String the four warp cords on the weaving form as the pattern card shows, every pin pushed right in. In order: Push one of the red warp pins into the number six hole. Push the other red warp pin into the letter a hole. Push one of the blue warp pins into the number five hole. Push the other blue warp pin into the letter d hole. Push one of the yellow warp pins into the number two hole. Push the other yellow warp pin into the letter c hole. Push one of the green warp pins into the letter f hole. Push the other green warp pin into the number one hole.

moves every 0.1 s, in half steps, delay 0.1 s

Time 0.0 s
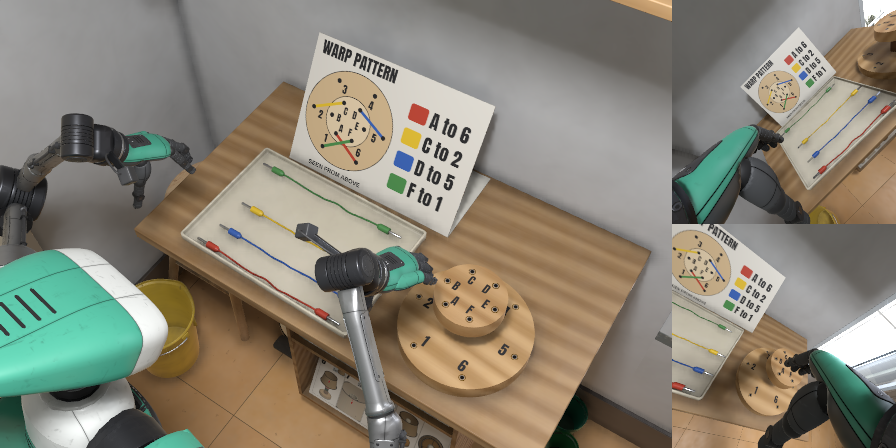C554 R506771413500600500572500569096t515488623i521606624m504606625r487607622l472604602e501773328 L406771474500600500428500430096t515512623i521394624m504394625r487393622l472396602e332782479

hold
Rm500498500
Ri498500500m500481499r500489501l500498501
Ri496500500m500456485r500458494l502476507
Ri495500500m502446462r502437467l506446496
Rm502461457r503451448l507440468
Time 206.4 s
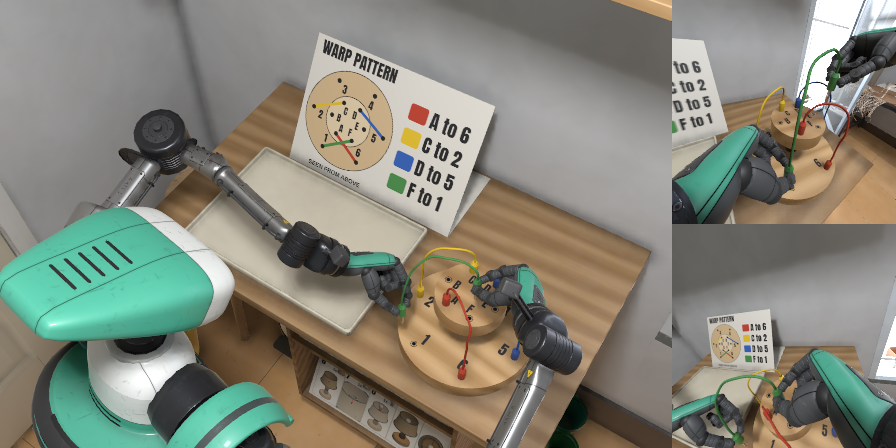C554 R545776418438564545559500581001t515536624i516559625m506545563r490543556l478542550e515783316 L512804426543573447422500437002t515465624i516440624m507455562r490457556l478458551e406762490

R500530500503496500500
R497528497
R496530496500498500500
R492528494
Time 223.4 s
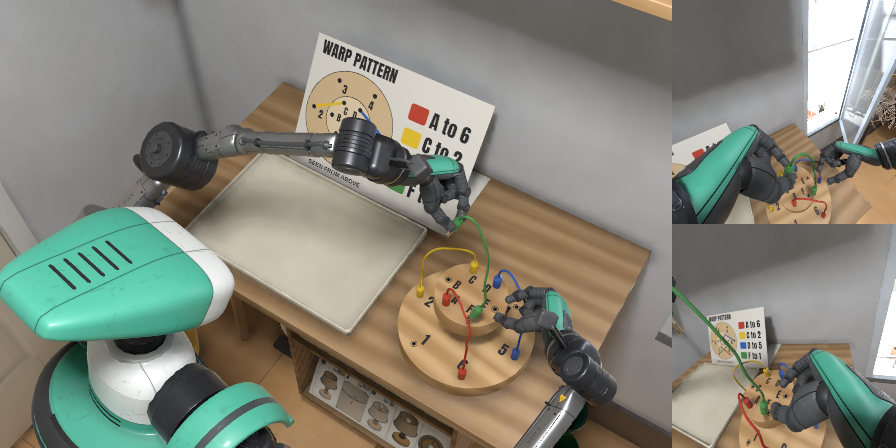C554 R555780410436562544556499583012t515527625i515566626m507544574r490541566l479539560e515784316 L531738425532588466428500431002t515465624i516441625m507455562r490457556l478458551e425730453

L501500507
L501500507e496494501
L500500506
L497498506
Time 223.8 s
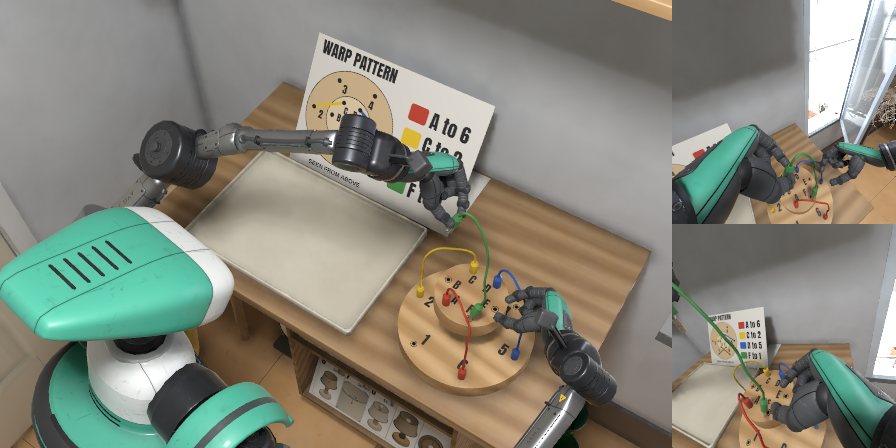C554 R555780410436562544556499583012t515527625i515566626m507544574r490541566l479539560e515784316 L532738426532588466428500431002t515465624i516441625m507455562r490457556l478458551e424730454

hold
L500498503
hold
hold
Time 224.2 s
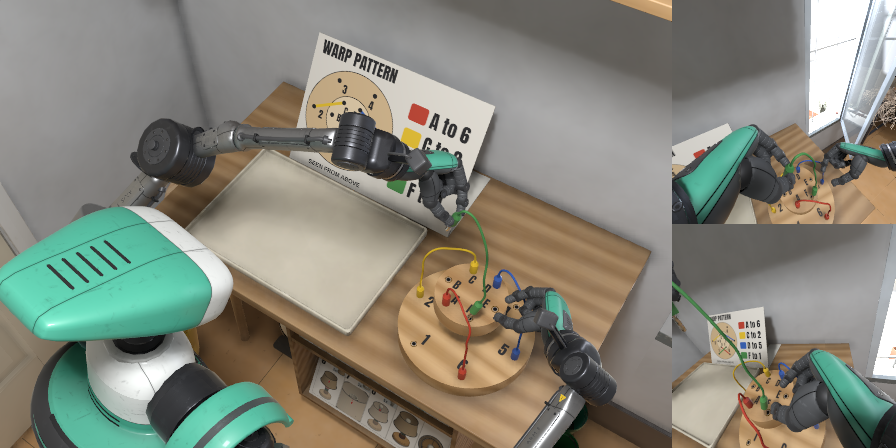C554 R555780410436562544556499583012t515527625i515566626m507544574r490541566l479539560e515784316 L531738427532588466428500431002t515465624i516441625m507455562r490457556l478458551e424729454

hold
hold
hold
hold
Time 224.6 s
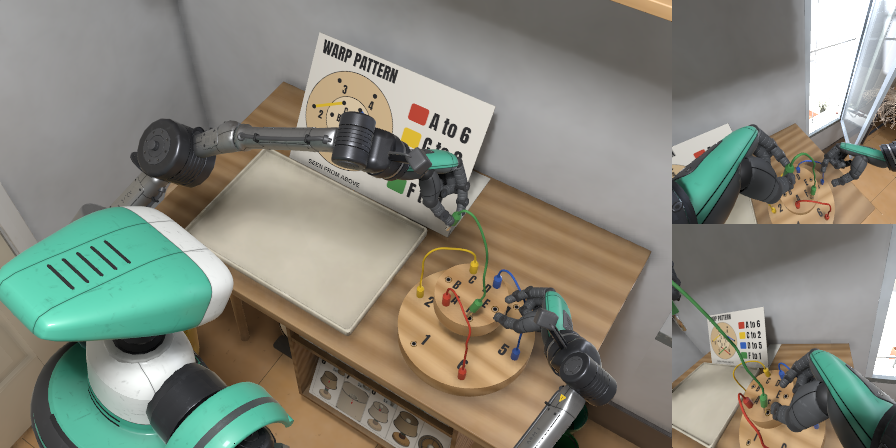C554 R555780410436562544556499583012t515527625i515566626m507544574r490541566l479539560e515784316 L531738427532588466428500431002t515465624i516441625m507455562r490457556l478458551e424729454

hold
hold
hold
hold
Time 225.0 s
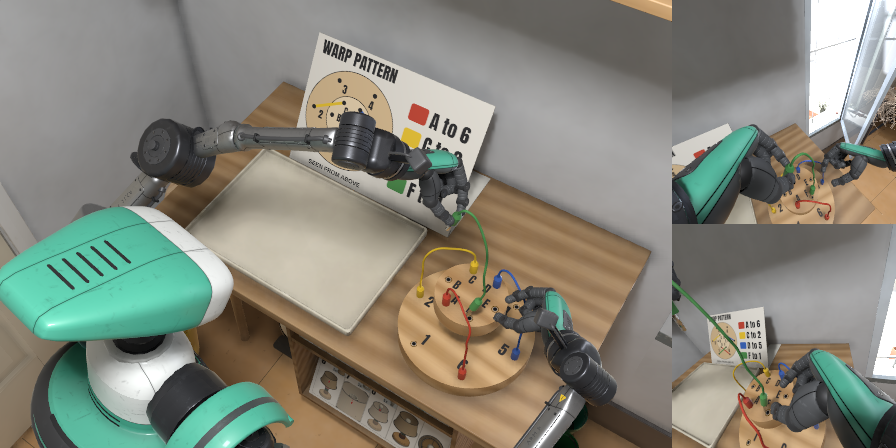C554 R555780410436562544556499583012t515527625i515566626m507544574r490541566l479539560e515784316 L531738427532588466428500431002t515465624i516441625m507455562r490457556l478458551e424729454

hold
hold
hold
hold
hold
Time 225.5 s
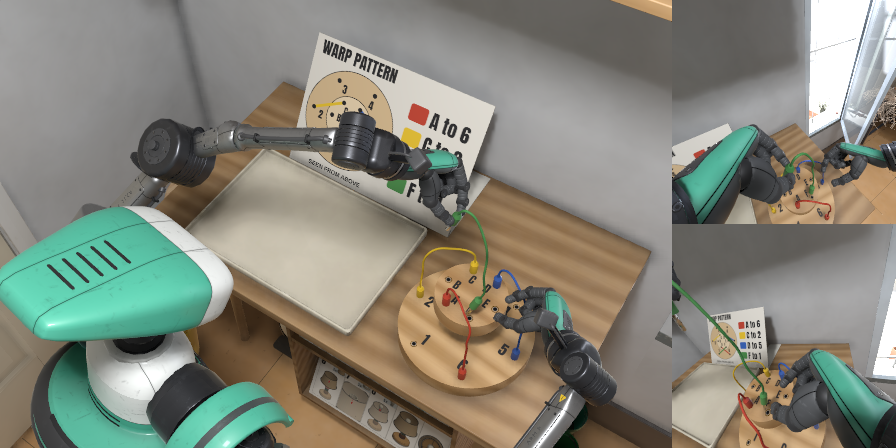C554 R555780410436562544556499583012t515527625i515566626m507544574r490541566l479539560e515784316 L531738427532588466428500431002t515465624i516441625m507455562r490457556l478458551e424729454

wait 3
L499500499
hold
L500498497
L502496496
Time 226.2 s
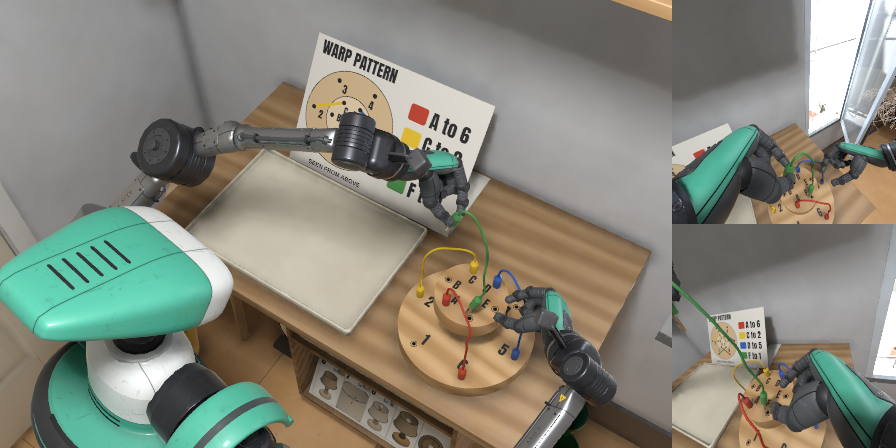C554 R555780410436562544556499583012t515527625i515566626m507544574r490541566l479539560e515784316 L531738427532588466428500431002t515465624i516441625m507455562r490457556l478458551e424729454

L502498493
L500498494
L502498496
L503498497
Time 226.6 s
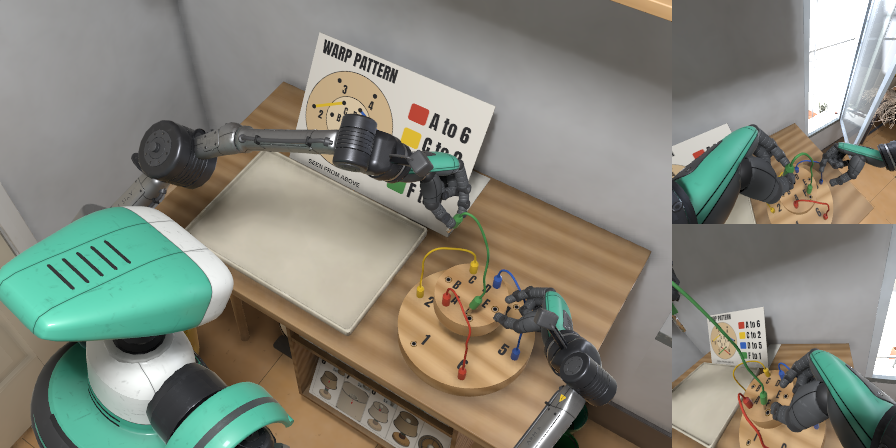C554 R555780410436562544556499583012t515527625i515566626m507544574r490541566l479539560e515784316 L532737426532588466428500431002t515465624i516441625m507455562r490457556l478458551e424729453

L503500497t502490497
hold
hold
L499498499
